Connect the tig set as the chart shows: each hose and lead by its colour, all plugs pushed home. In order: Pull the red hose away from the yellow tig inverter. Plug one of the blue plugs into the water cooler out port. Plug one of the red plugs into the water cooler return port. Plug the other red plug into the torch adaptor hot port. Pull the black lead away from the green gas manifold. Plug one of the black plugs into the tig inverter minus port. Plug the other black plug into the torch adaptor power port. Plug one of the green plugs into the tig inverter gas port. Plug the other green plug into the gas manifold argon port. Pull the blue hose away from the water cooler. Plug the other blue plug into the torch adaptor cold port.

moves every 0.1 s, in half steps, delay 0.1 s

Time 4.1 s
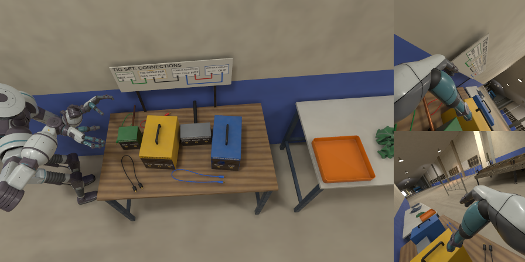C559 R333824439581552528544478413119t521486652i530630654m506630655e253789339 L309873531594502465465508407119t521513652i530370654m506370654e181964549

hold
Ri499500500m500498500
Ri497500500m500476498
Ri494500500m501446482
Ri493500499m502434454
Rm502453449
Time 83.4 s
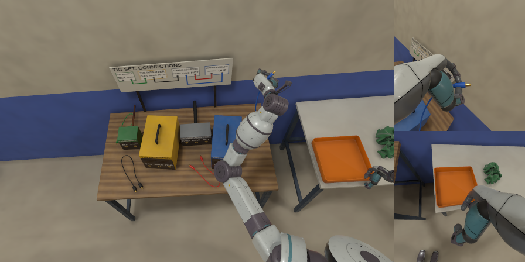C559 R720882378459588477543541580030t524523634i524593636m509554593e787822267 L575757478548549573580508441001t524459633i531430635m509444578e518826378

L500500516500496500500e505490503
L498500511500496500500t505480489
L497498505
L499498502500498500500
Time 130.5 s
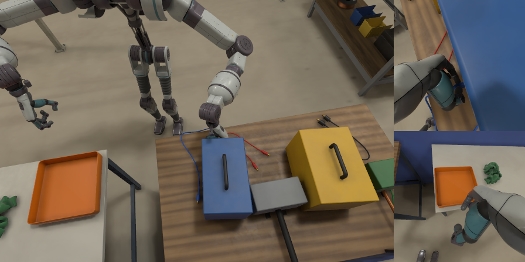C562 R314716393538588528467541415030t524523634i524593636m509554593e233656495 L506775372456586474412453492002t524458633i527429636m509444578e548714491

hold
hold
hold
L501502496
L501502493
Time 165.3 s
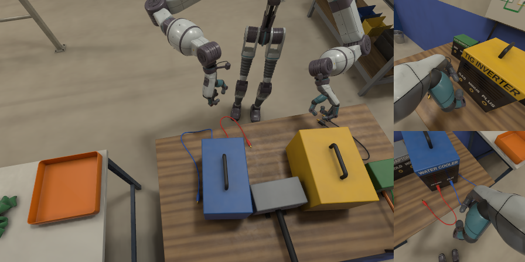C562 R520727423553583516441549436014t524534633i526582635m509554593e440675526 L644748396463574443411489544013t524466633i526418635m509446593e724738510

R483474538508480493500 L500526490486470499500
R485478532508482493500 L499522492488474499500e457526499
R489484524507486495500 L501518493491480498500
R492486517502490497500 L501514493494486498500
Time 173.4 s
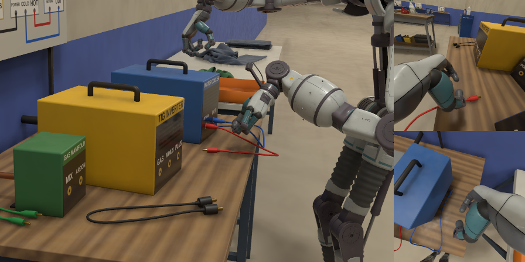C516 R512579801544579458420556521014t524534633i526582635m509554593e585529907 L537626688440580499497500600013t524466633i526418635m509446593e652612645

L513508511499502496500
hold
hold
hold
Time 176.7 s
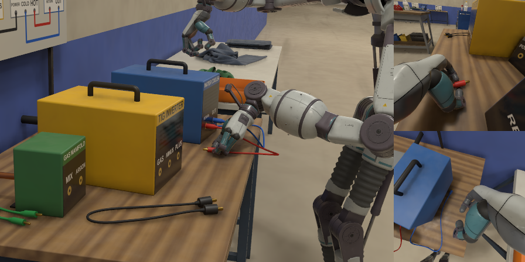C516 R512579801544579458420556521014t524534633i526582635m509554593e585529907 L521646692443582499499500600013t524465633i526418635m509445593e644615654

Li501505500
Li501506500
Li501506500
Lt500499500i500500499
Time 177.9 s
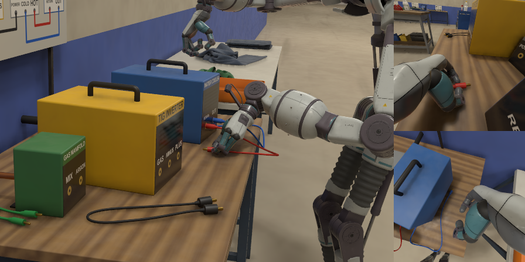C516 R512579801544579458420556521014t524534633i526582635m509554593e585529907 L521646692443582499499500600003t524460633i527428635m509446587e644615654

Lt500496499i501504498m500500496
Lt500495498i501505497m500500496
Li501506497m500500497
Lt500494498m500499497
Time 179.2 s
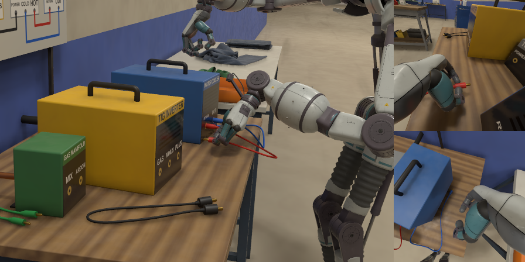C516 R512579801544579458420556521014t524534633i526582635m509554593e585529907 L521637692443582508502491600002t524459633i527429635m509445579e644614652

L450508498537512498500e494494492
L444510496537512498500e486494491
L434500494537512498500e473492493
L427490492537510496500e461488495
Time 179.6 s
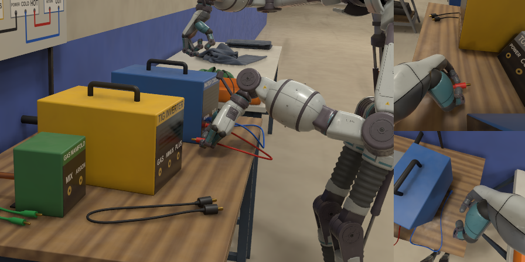C516 R512579801544579458420556521014t524534633i526582635m509554593e585529907 L510639693446577533509466594002t524459633i527429635m509445579e642613650

L422482492537510496500e449486500
L424482495538510494500e444484502
L429486503537512491500
L436486514535510489500
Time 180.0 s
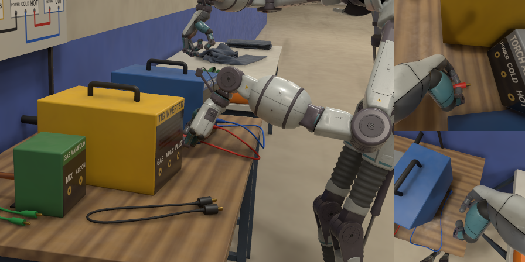C516 R512579801544579458420556521014t524534633i526582635m509554593e585529907 L495635693453567557513442580002t524459633i527429635m509445579e632610650

L447492526534510488500
L458500536532508488500
L467502540527508488500
L477502537523508489500
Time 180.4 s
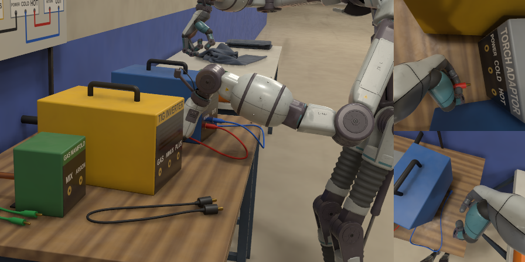C516 R512579801544579458420556521014t524534633i526582635m509554593e585529907 L485634700462555574512423563002t524459633i527429635m509445579e620608655

L482500528518506491500
L488502517513504494500
L492502512508502496500
hold
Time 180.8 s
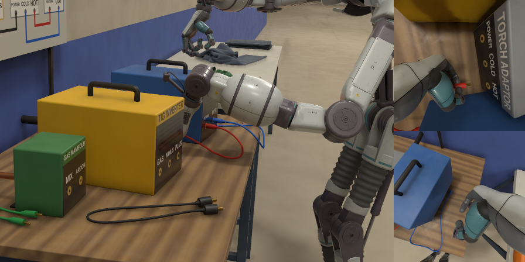C516 R511579801544579458420556521014t524534633i526582635m509554593e585529907 L481634706469548582510416553002t524459633i527429635m509445579e614607660

hold
hold
hold
L487500513501494498500
L473500524501488498500
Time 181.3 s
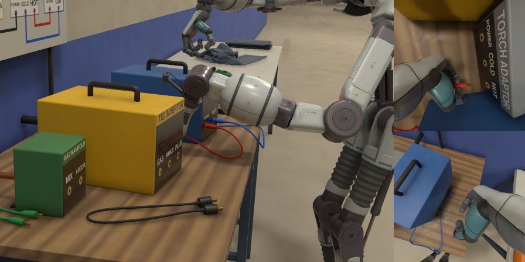C516 R512579801544579458420556521014t524534633i526582635m509554593e585529907 L481634706469548582509415552002t524459633i527429635m509445579e613607660

L466498533499486497500
L468498531499486496500
L475498525499488496500
L482500515501492498500
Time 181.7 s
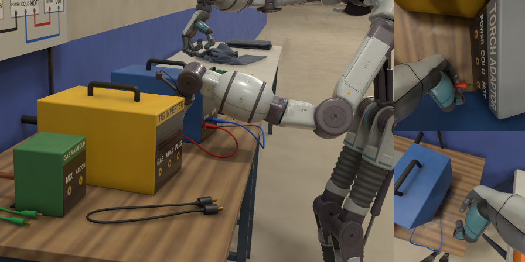C516 R511579801544579458420556521014t524534633i526582635m509554593e585529907 L474634712462548579502415553002t524459633i527429635m509445579e608606667

L489498507500496500500
hold
hold
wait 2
L496500501
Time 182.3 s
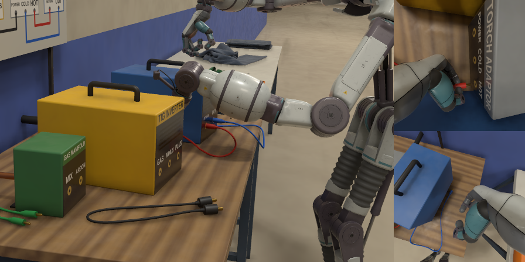C516 R512579801544579458420556521014t524534633i526582635m509554593e585529907 L472633714460548578500415553002t524459633i527429635m509445579e606606669

L491500501
L489500502
L489500502t503479489i504518490
L490500503
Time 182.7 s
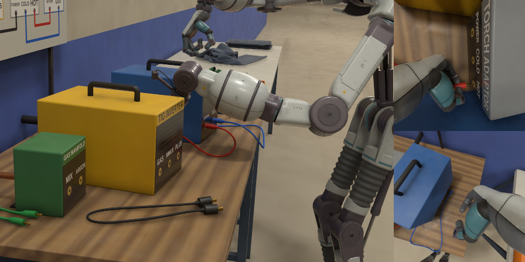C516 R512579801544579458420556521014t524534633i526582635m509554593e585529907 L471633714460548578500415553002t524459633i527429635m509445579e604606670

L490498503e491494497
L490500503
L489500501
L489500502500498500500
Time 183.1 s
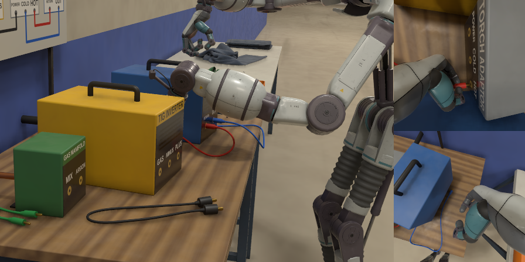C516 R512579801544579458420556521014t524534633i526582635m509554593e585529907 L469633715460548578500415553002t524459633i527429635m509445579e602604670

L489498502
L490498503
L489500502500498500500
L486500504
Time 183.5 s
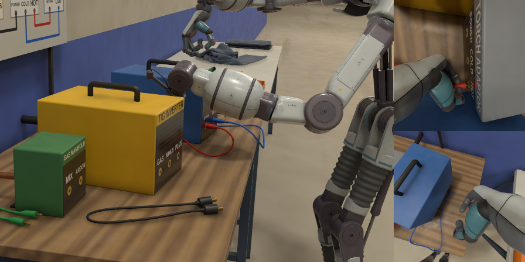C516 R512579801544579458420556521014t524534633i526582635m509554593e585529907 L467633715460549578499415553001t524459633i527429635m509445579e601604671

L488500504
L500500500
hold
L499500502
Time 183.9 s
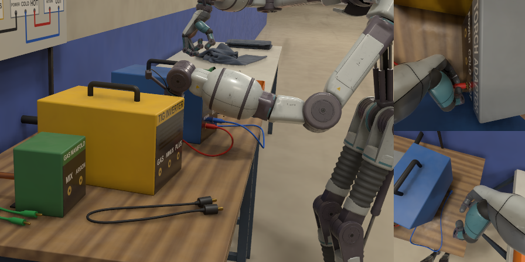C516 R512579801544579458420556521014t524534633i526582635m509554593e585529907 L466634715459549577499415553001t524459633i527429635m509445579e600603671

R500500500
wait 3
L497498501
L495498502
L490498503
L488498504
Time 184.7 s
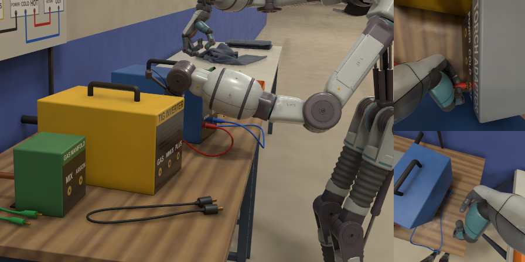C516 R512579801544579458420556521014t524534633i526582635m509554593e585529907 L465634715459549577499415553001t524459633i527429635m509445579e600603671

L486498504
L484500505
L482500504
L481498506
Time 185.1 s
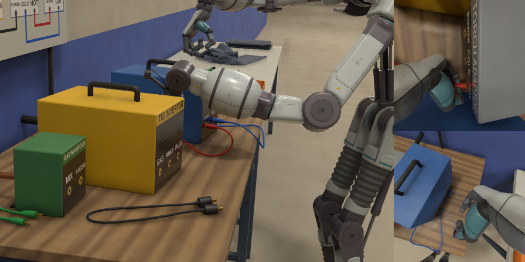C516 R512579801544579458420556521014t524534633i526582635m509554593e585529907 L465633715459549577499415553001t522458633i527429635m509445579e599603672

L484498505
L481498506t505481490i504520488
hold
hold
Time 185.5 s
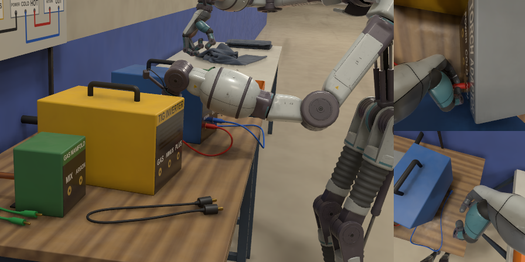C516 R512579801544579458420556521014t524534633i526582635m509554593e585529907 L463633715459549577499415553001t521458632i527429636m509445579e598602673

L488500504
L490500503
L495500502
L499500502
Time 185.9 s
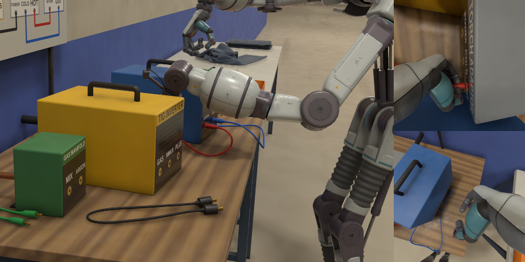C516 R512579801544579458420556521014t524534633i526582635m509554593e585529907 L463633715459548577499415553001t521458632i528429636m509445579e598602673

L501500503
L504498501
hold
hold
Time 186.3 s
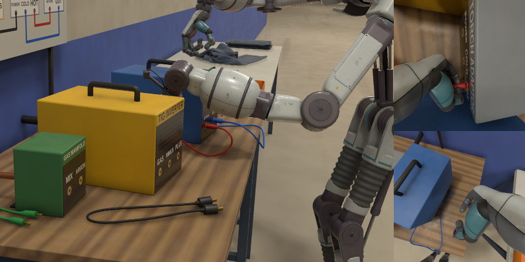C516 R511579801544579458420556521014t524534633i526582635m509554593e585529907 L464633715459548577499415553001t522458632i528429636m509445579e598603672

hold
L502500501t502490496i501511495
Lt499500500i500501500
Lt500501500i500499500
hold
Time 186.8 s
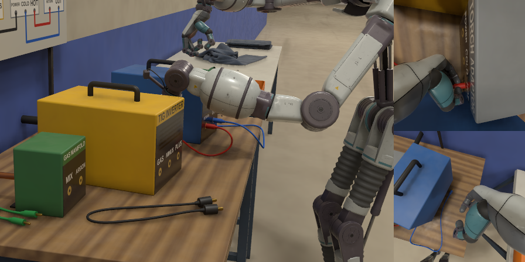C516 R511579801544579458420556521014t524534633i526582635m509554593e585529907 L464633715459549577499415553002t522459633i528429636m509445579e598603672

Lt500501499i500499499
hold
Lt501505500i500495500m500500501
Lt502509500i499489499m500501506
L500498500t502507501i498490500m500500507
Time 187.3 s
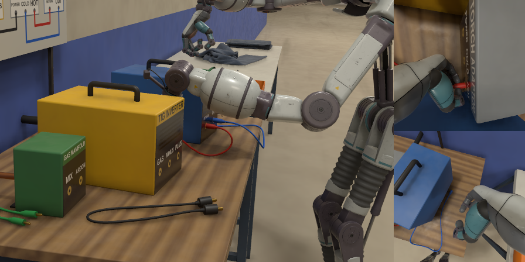C516 R512579801544579458420556521014t524534633i526582635m509554593e585529907 L464634716459549577499415553008t522463632i528424636m509445580e599603672

Lt501502501i498496500m500500507
Lt500498501m500500507
Li500502500m500501506
Lm500500505
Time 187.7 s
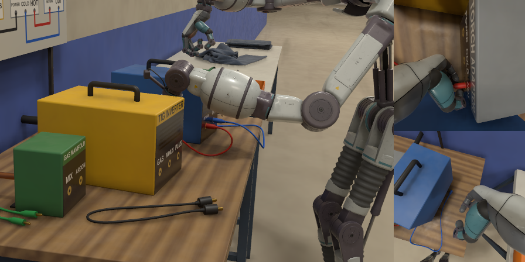C516 R512579801544579458420556521014t524534633i526582635m509554593e585529907 L464633716459549577499415553015t524467633i526417635m509446589e599603672

Lt501499500
hold
Rt500503500i500496500 L510492489
Rt501501499i500498499 L526482469
R495498496499496502500t501507497i501492497m500500498 L545468450497504501500
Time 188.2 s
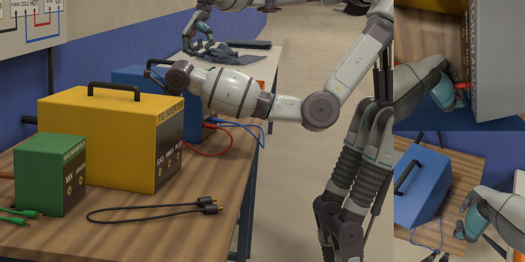C516 R511579801544579458420556521013t524535633i526581635m509554593e585529907 L465633715459549577499415553013t524465633i526418635m509445593e599603672

R484494490500490506500t500501500i500498500m500500501 L559456440495512502500
R471490486499484510500t500501500i500498500m499500500 L567450438490522503500
R462488483497476514500t501506498i501494498m500500498 L569448441486530504500e536484419
R454488480497472516500t500500501i500501501m500500501 L567448447484536505500e532476418
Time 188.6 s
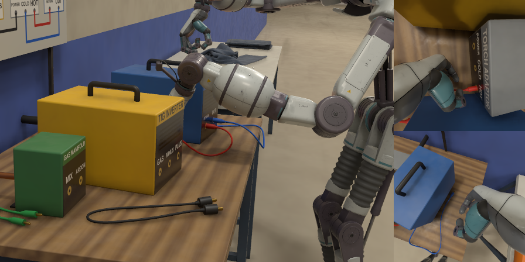C516 R508578800544581461416553515007t524538632i526577635m509554593e583529905 L476625703464551578504417556013t524465633i526418635m509445593e607604661

R452488479496472518500m500500501 L564448450485538506500e530474424
R451488481494472517500i499505502 L562448454487538508500e531474428
R454488480493472514500 L562450454487536508500
R454488480493472514500 L562450456486536510500
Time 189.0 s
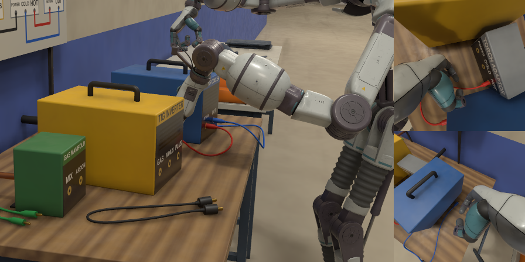C516 R499576796542584467410544498006t524539633i527577635m508554593e577531901 L489615694479558578520424562013t524465633i526418635m509445593e615599645

R452488479490472516500 L560450455488538511500
R452488479489472515500 L560452455490538511500
R454488480489472513500 L560450455491536514500
R454488480489472513500 L562450456491536514500
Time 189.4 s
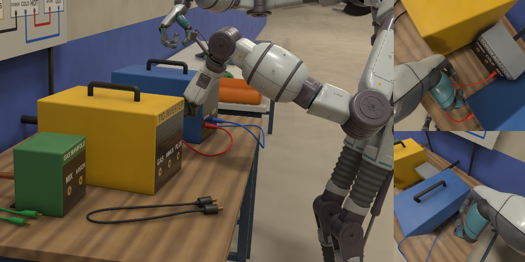C516 R488573792540587470409533473008t524538633i526578635m508554593e572533896 L504604683495566575545434560013t524465633i526418635m509445593e623593631

R454490480489472513500 L562452456493536514500
R454488480487472513500e472508469 L560450455495536515500
R454488480486472510500 L558452454495536515500
R456488481486472510500 L557452456497536516500
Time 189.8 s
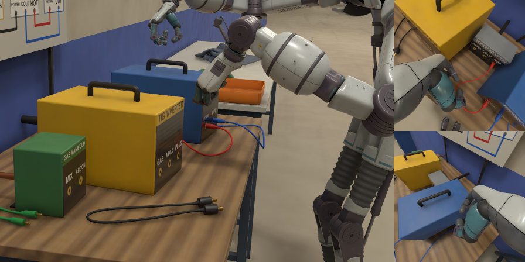C516 R478571787538588472415521452008t524538633i526578635m508554593e566536889 L518594674506570571566444550013t524465633i526418635m509445593e634587619

R456490481487472508500 L557454456499536515500
R458490481487474506500 L556456460499534515500
R462490483489476507500 L548460464500530513500
R469494485490480505500 L539468471501524511500
